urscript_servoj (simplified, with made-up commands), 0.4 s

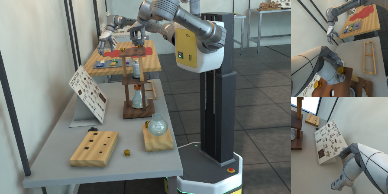R joints -35 87 49 124 99 -66 2, 441 -520 316, 0 0 -100, 92 39 0, 89, tips 10 -1 133, 26 104 135, 7 104 135, -11 44 71. L joints 114 40 -71 134 86 -53 56, 358 -149 409, 0 0 -100, -27 96 0, 28, tips 15 -28 134, 25 -73 135, 6 -73 135, -11 -44 71. Torso joints 654. Base. Camera 1101 1450 727, -40 -85 -35, -89 45 -7
right: servoj([-0.6030, 1.5238, 0.8625, 2.1702, 1.7257, -1.1548, 0.0285])
right: rq_move(37)
right: set_thumb([0.010, -0.001, 0.133])
right: set_index([0.026, 0.104, 0.135])
right: set_middle([0.007, 0.104, 0.135])
right: set_ring([-0.011, 0.044, 0.071])
left: servoj([1.9893, 0.6901, -1.2442, 2.3441, 1.5067, -0.9246, 0.9830])
left: rq_move(185)
left: set_thumb([0.015, -0.028, 0.134])
left: set_index([0.025, -0.073, 0.135])
left: set_middle([0.006, -0.073, 0.135])
left: set_ring([-0.011, -0.044, 0.071])
set_torso([0.654])
set_base([0.000, 0.000, 0.0000])

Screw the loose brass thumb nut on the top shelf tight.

right: rq_move(36)
left: servoj([2.0096, 0.6830, -1.2579, 2.3597, 1.4597, -0.9630, 1.1193])
left: rq_move(207)
left: set_thumb([0.016, -0.032, 0.134])
left: set_index([0.025, -0.069, 0.135])
left: set_middle([0.007, -0.068, 0.135])
left: set_ring([-0.011, -0.044, 0.072])
set_base([0.000, 0.000, -0.0005])
